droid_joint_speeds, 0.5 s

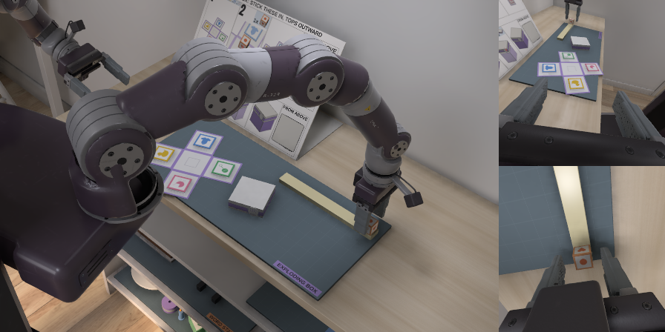R joints 38 70 18 56 0 36 -113, 454 -490 853, 0 0 -100, 97 -25 0, 54. L joints 24 75 28 43 -128 -90 -152, 469 177 941, -15 -93 -34, -99 15 1, 94. Torso joints 830. Base. Camera -425 -655 1816, 64 33 -69, 47 -88 1

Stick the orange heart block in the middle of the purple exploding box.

[0.00, 0.08, -0.02, -0.06, 0.00, 0.00, 0.00, 0.43, 0.00, 0.00, 0.00, 0.00, 0.00, 0.00, 0.00, 0.00, 0.000, 0.000, 0.000, 0.000]
